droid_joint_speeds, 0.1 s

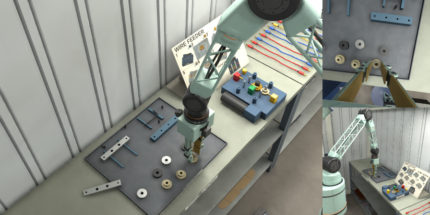R joints -22 43 121 0 16 22, 632 249 837, 0 0 -100, 0 -100 0, 36. Torso joints 146. Base. Camera 122 929 2099, 46 -46 -76, -73 -69 -3

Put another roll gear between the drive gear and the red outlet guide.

[0.00, 0.09, -0.03, 0.00, -0.05, 0.00, 0.79, 0.000, 0.000, 0.000, 0.00]
